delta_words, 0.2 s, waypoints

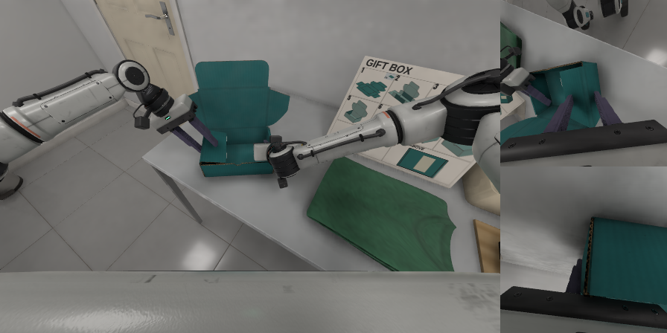R 69 464 444, -5 60 80, -100 0 -6, 9. L -145 414 387, 47 88 2, -88 47 -3, 52. Base. Head 0 54. Camera 492, 0 81 58, 100 0 0

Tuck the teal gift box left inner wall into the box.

R down 9 away 1 tipaway 3 cw 1 close 9 L right 6 down 9 away 2 tipnear 1 tipleft 19 close 1 B500500500 E499500
